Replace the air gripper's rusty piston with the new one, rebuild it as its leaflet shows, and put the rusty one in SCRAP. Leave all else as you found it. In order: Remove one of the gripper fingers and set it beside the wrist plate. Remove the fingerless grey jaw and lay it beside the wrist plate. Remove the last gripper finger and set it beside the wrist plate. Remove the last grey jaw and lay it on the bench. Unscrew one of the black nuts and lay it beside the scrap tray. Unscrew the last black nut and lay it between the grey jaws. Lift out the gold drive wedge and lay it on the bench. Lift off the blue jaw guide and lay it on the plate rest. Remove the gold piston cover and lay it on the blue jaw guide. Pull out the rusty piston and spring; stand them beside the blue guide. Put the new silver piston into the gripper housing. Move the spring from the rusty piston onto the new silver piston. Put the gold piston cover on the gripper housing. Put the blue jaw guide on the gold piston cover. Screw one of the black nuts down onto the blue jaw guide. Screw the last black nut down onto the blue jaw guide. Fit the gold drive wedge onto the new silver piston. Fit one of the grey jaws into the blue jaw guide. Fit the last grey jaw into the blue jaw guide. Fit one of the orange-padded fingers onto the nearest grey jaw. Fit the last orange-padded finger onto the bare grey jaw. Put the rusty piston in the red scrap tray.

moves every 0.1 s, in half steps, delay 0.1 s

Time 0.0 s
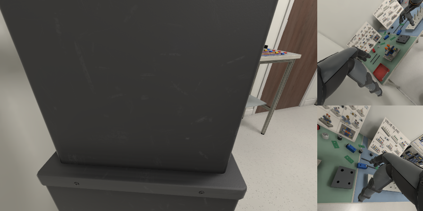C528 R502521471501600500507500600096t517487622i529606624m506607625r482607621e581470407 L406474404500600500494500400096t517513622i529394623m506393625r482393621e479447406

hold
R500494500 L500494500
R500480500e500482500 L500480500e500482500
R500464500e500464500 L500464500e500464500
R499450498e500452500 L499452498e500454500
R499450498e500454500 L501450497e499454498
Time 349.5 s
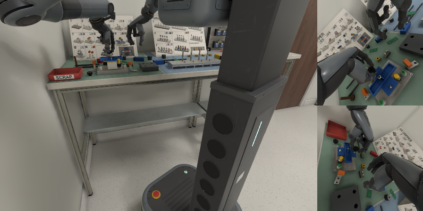C528 R471528481500600500408500539036t517520624i526573625m506573625r487540566e569441500 L438534468500600500494500400009t517471623i525435625m506455564r486457557e424490354

hold
L504504500
L504510500
L504512500
L502512499
hold
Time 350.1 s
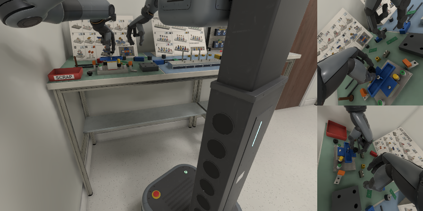C528 R471528481500600500408500539036t517520624i526573625m506573625r487540566e569441500 L439536468500600500494500400009t517471623i525435625m506455564r486457557e425491354

hold
L500500500
hold
hold
L500502500
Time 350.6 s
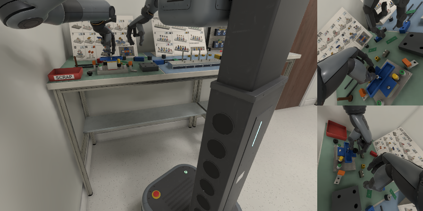C528 R471528481500600500408500539036t517520624i526573625m506573625r487540566e569441500 L439537468500600500494500400009t517470623i525435625m506455564r486457557e425492354

L500504500502506499500
L500504500500540500500
L499502498500576500500t501494499i499507498
L496502500500596500500t501493499i499508498
L496500502502602499500t501492498i499510497m500500499
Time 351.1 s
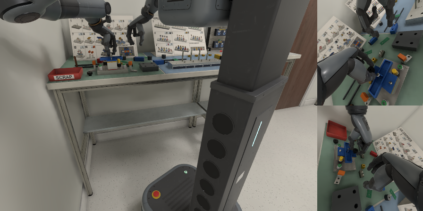C528 R472528481500600500408500539036t517520624i526573625m506573625r487540566e569441500 L438538468499600500459500409008t517469623i525435625m506455564r486457557e422486359

L499500503501606497500t501490497i499512496
L499500503499610498500t501488497i499514496r500500499
L499500503500614500500t502486496i499514495
L500500504500614500500i499515495
L502500504500614500500
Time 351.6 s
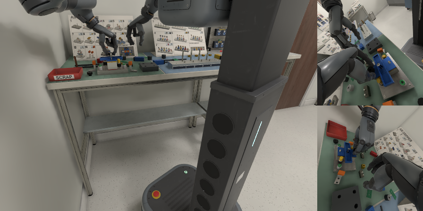C528 R471528481500600500408500539036t517520624i526573625m506573625r487540566e569441500 L438538468500600501401500486007t516469623i525436624m506455563r486457556e426484384

L503500503500614500500e541472609
L504500505498590501500
L503498503498546501500e519480542
hold
L503500501
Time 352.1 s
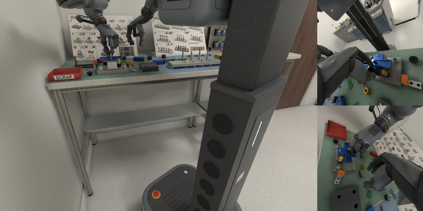C528 R471528481500600500408500539036t517520624i526573625m506573625r487540566e569441500 L438538468500600500416500554007t517470623i525436624m506455563r486457556e433479399

hold
L503500503t500492498i499507498
L504498505t501500500i500501500
L504498505500476500500t500501500i500499500
L502500506500430500500t500502500i500499500
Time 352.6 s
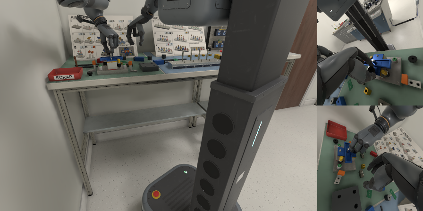C528 R471528481500600500408500539036t517520624i526573625m506573625r487540566e569441500 L438538469500600500415500553009t518471624i525435625m506455563r486457556e432479399

L498500501500398500500t499502500i500499500e458518415
L497500497498386501500t499502500i500498500
L496500495500384500500t500503500i500497500
L498500494500386500500
L498500496500388500500t500503500i500500499m500501505r500501504e480496394
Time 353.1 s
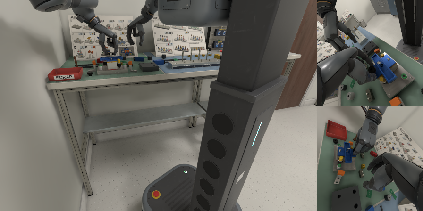C528 R471528481500600500408500539036t517520624i526573625m506573625r487540566e569441500 L438538469499600500407499463015t517474624i525431625m506455563r486457556e423483373

L501498497500394500500i500501500m500502507r500502506
L503500497502400499500t500495500i500504500m500501511r500502510e498504423
L505502496502400499500t500494500e519550440
L503498497503404501500i500499500m500499504e529570455
L499498498503438501500t500499500i500501500
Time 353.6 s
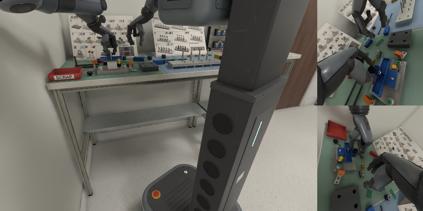C528 R472528481500600500408500539036t517520624i526573625m506573625r487540566e569441500 L438538468501600499476499403010t517472624i525433625m506457575r487460566e424490355

L498498501503482501500t500495498i499507498m500500499r500500499
L499502503501536502500t501489496i499514496m500500497r500500497
L497502503500576500500t501491497i499511497
L496500502500596500500t501492498i500509498m500500497r500500497e487472547
L496498502500602500500t501491498i499510498m500500497r500500497
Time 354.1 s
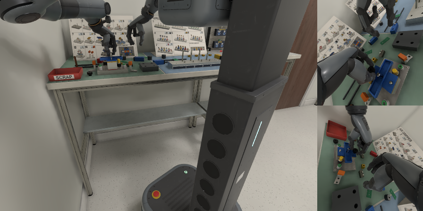C528 R472528481500600500408500539036t517520624i526573625m506573625r487540566e569441500 L438538468500600500467500406008t517470623i525435624m506456572r487460564e423488356

L497498503502608499500t501489497i499512496m500500497r500500497
L500500504501610497500t501487497i499514496m500500497r500500497
L500500506500614500500t501487496i499515495m500500497r500500497
L502498506500614500500m500500497e525474617
L504498505500616500500m500500497r500499498
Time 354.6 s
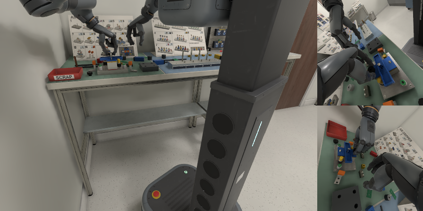C528 R471528480500600500408500539036t517520624i526573625m506573625r487540566e569441500 L438538468500600501401500486007t517469623i525435625m506456567r487460559e426483384

L505500507500614500500e543468608
L504498505500590500500t501493498i500507498e536470581
R503500501 L504498505498546501500t500499500i500500501m500500502r500501501
L503500503498488501500t500501500i500499500m500500502
L503500501500432500500t499501500i500499500
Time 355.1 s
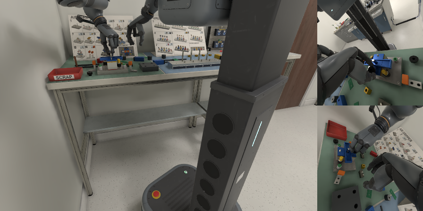C528 R472528481500600500408500539036t517520624i526573625m506573625r487540566e569441500 L438538469500600500415500553009t518470623i525434625m506456566r487459558e432479399

L500500500500400500500t499502500i500499499e457514412
L497500497498388501500t499502500i500498500
R499498498 L495500493498386501500i500498500
L498498494500386500500
L500500496502390499500t500502500m500500503r500500503e480494394
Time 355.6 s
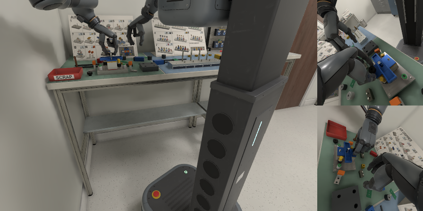C528 R471528481500600500408500539036t517520624i526573625m506573625r487540566e569441500 L438538469499600499407499463013t516473623i525431625m506456567r487460559e422482373

L500500496502396499500t500502500m500500505r500500505
L500502496500400500500t501497500i500504500m500500507r500500507e497502425
L505502496500402500500i500505500e516548439
L504500498503406501500i500499500m500500503e528570454
L500498500503436501500t500497501i500499500
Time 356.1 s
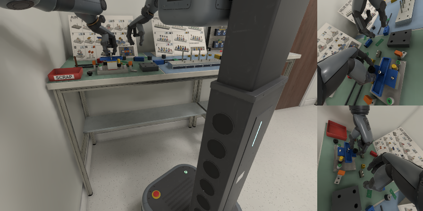C528 R472528481500600500408500539036t517520624i526573625m506573625r487540566e569441500 L438538468500600499475499403010t517472623i525433625m506456574r487460566e423488355

L498498501503478501500t500499500i500504499
L500502500501532502500t500494498i499511497m500500498r500500498
L498504501500574500500t501488496i499516496m500500497r500500497
L496502502500594500500i499515496
L496500502500602500500t502487496i499515495m500500497r500500497
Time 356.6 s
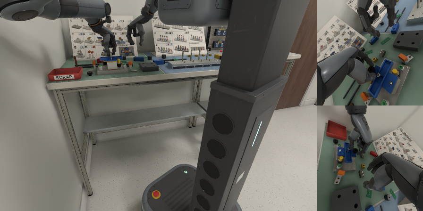C528 R472528481500600500408500539036t517520624i526573625m506573625r487540566e569441500 L438538468500600500461500408008t517470623i525435625m506456572r487460564e422485359

L497500503500606500500m500500497r500500497
L498500505502610499500m500500497
L500500504502614499500m500500497r500500497
L500500504500616500500
L502500506498614501500m500500497r500499497e534470618
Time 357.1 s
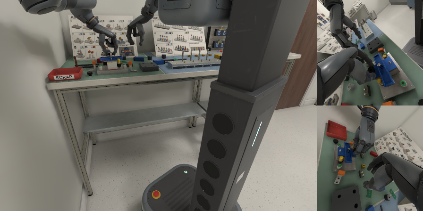C528 R471528481500600500408500539036t517520624i526573625m506573625r487540566e569441500 L438538468500600501401500483007t517470623i525436624m506456568r487460560e426483383

L504498505498616501500
L504498505500594500500i499514496m500500497r500499498
L504498505500550500500
hold
Lt500487496m500499499r500499499
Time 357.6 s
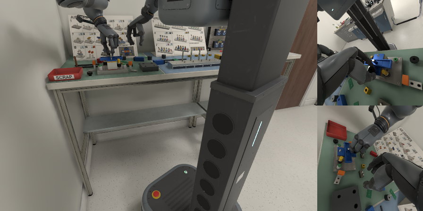C528 R471528481500600500408500539036t517520624i526573625m506573625r487540566e569441500 L438538469500600501416500554008t518470623i525436625m506456564r487459557e433479399

hold
L504500505500502500500t500493498i499508497
Lt501499500i500501500m500501501r500501501
L503500503500482500500t501501500i500499500
L502500504500436500500t500502500i500499500
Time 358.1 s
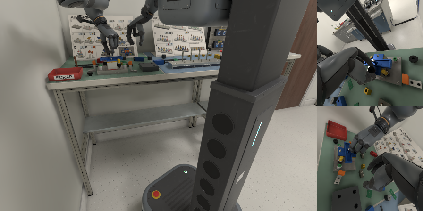C528 R471528481500600500408500539036t517520624i526573625m506573625r487540566e569441500 L438538469500600500415500553009t517471623i525435625m506456564r487458557e432479399

L498500501498400501500t500502500i500498500e461518417
R499500498 L494500496498388501500t500502500i500498500
L495500493500386500500e461512386
L498500494502386499500e469504383
L500500496502388499500
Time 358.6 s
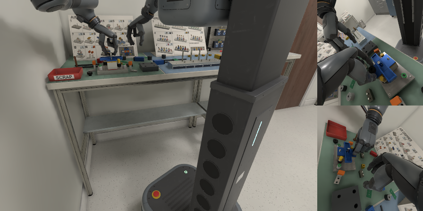C528 R471528481500600500408500539036t517520624i526573625m506573625r487540566e569441500 L438538469499600499406499465013t518474623i525432625m506456565r487459557e423482373

L500500496500394500500m500500501r500500501
L502500495500400500500t499498501i500501500m500500510r500501509e497502425
L504500498500402500500t499496501e516544439
L504500498503404501500e531572455
L501500497503432501500t500499500i500502500
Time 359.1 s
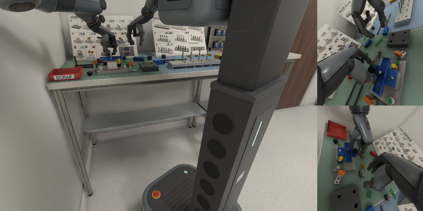C528 R472528481500600500408500539036t517520624i526573625m506573625r487540566e569441500 L438538468500600499474499403011t517472624i525432625m506457573r487460565e424490355

L500498500503474501500t500494498i499508498
L501502502501526502500t501488496i499514496m500500497r500500497
L499502503500572500500t502487496i499515496
L496502502500596500500t502487496m500500497r500500497
L494500502500602500500t502485496i499514496m500500497r500500497
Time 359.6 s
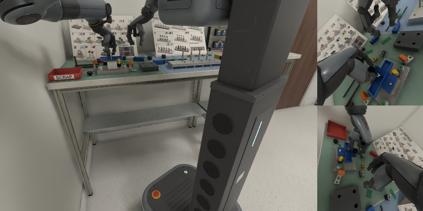C528 R472528481500600500408500539036t517520624i526573625m506573625r487540566e569441500 L438538468500600500462500408007t516469623i525435625m506456572r487460564e423486358

L497500503500606500500i499515495m500500497r500500497
L500500504502610499500t502486496m500500497r500500497
L500500506501612497500m500500497r500500497
L502500506499616498500
L502500506500616500500m500500497r500499498e533472616
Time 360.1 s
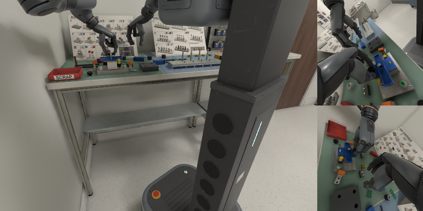C528 R471528480500600500408500539036t517520624i526573625m506573625r487540566e569441500 L438538468500600501404500471007t516469623i525435625m506456568r487460560e424485377

L505500507500616500500
L507498506500598500500t501491498i499509498e539468588
L506498504498554501500t500498500i500502500m500500501r500501501e522478547
L503500503498502501500t499500500i500499500m500500502
L503502501500444500500t499501500i500499500
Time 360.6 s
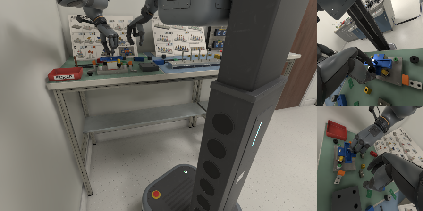C528 R471528481500600500408500539036t517520624i526573625m506573625r487540566e569441500 L438538469500600500415500553009t517471624i525434625m506456566r487459558e432478399

L500502500500404500500t499502499i500498499
L497500497498388501500i500498500e457514397
L496500495498386501500t500502500i500497500
L498498494500386500500i500498500
L500500494502388499500t500503500i500501500m500500503r500500503
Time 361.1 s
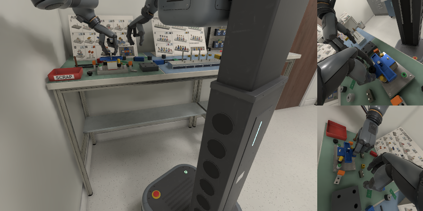C528 R471528481500600500408500539036t517520624i526573625m506573625r487540566e569441500 L438538469499600499406499467013t516473623i526431625m506456567r487460559e423482374

L500500496502394499500t501502500i500501500m500500505r500500505
L500500496500400500500t501497500i500502500m500500507r500500507
L503500497500402500500i500505500e511530437
L506500498503404501500t500496500i500501500e526564453
L502500499503428501500t500497500
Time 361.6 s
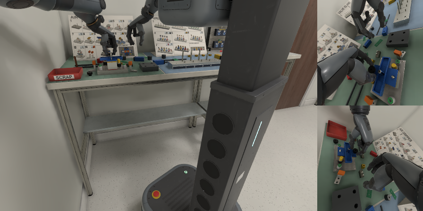C528 R472528481500600500408500539036t517520624i526573625m506573625r487540566e569441500 L438538468500600499472499404011t517472623i525433625m506456574r487460566e423487355

Lt500501500i500502499
L498502501501522502500t500495499i499509498m500500499r500500499
L498502501501568502500t501491498i499513497m500500497r500500497
L496502502500592500500t501492498i499510498e486470540
L496500502500602500500t501491498i499511497m500500497r500500497
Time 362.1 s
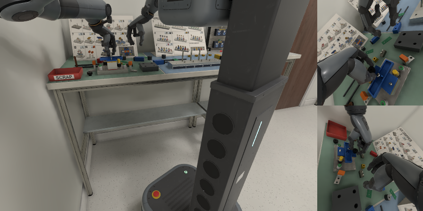C528 R472528481500600500408500539036t517520624i526573625m506573625r487540566e569441500 L438538468500600500472500404009t517471623i525435625m506456573r487460565e423487356

L499500503500606500500t501490497i499513496m500500497r500500497
L500500504501610497500t501488496i499514495m500500497
L500500504501614497500t501487496i499515495m500500497r500500497
L502500504500614500500m500500497r500500497e523480614
L503498503500614500500m500500497
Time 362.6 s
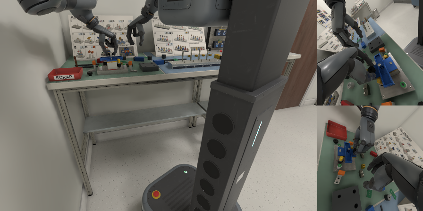C528 R471528481500600500408500539036t517520624i526573625m506573625r487540566e569441500 L438538468500600501402500479008t516470623i525435625m506456568r487460560e425483382

L503498503500616500500m500500497r500499498
L504498505500602500500e542476591
L503498503498560501500
L503498503t502487496m500499498r500499499
L503498503500504500500
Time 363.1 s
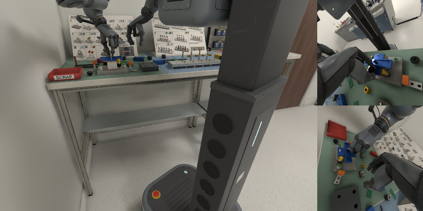C528 R471528481500600500408500539036t517520624i526573625m506573625r487540566e569441500 L438538469500600500415500553008t516470623i525435625m506456565r487459558e433479399

hold
Lt501491498i499510497
L503500503500502500500t500498500i500502500m500500501
L503500501500488500500t500501500i500499500
L501500502501446502500t500501500i500499500
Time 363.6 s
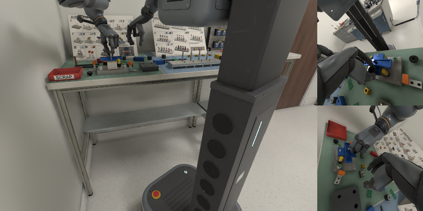C528 R471528481500600500408500539036t517520624i526573625m506573625r487540566e569441500 L438538469500600500416500554010t517471623i525435625m506455563r487458557e433479399

L498500501500406500500t500502500i500498500
L496500495500390500500i500498500e456514399
L495500493500386500500t500502500
L498500494500386500500t500501500
L498500496502388499500t500502500m500501502r500501502
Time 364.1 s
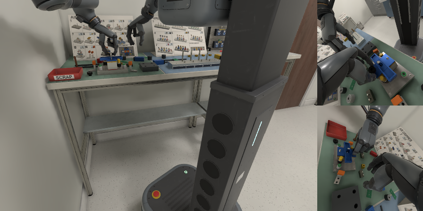C528 R471528481500600500408500539036t517520624i526573625m506573625r487540566e569441500 L438538469499600499405499469014t516474623i525432625m506455564r487458557e423483375

L501500497502392499500t500501500
L501500497502398499500t501498500i500502500m500501511r500501510
L502500495500404500500t500496500i500501500e503510438
L503500497500406500500r500500506
L502500499503426501500t500497500m500499502
